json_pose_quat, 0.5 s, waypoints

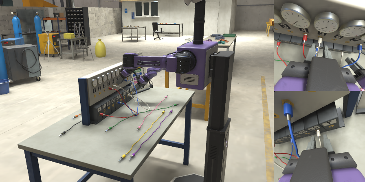R 620 -188 108, 62 31 -72, 7 -94 -34, 29. L 630 23 229, 64 5 -77, 8 -100 0, 29. Base. Camera -369 1524 729, 47 -83 -30, -87 -49 -2
{"right": {"position": [0.620, -0.188, 0.108], "rotation": [0.174, -0.927, 0.025, -0.332], "gripper": 0.029}, "left": {"position": [0.630, 0.023, 0.229], "rotation": [0.011, -0.939, -0.037, -0.342], "gripper": 0.029}, "base": [0.000, 0.000, 0.000]}

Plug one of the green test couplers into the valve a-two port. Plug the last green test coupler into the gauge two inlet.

{"right": {"position": [0.563, -0.225, 0.222], "rotation": [0.090, -0.927, 0.128, -0.341], "gripper": 0.043}, "left": {"position": [0.569, 0.052, 0.230], "rotation": [0.043, -0.933, -0.127, -0.333], "gripper": 0.043}}
